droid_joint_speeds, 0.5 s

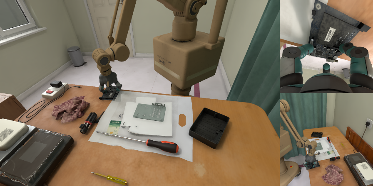R joints -5 62 151 -10 95 55, 597 12 29, -7 -19 -98, 65 -75 10, 72, tips 0 -46 119, 40 23 119, -40 23 120. Torso joints 122. Camera 726 715 508, -32 -71 -62, -87 48 -10

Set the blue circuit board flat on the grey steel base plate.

[0.00, 0.00, 0.01, 0.00, 0.00, 0.00, 0.46, 0.000, 0.000, 0.000, 0.000, 0.000, 0.000, 0.000, 0.000, 0.000, 0.000]
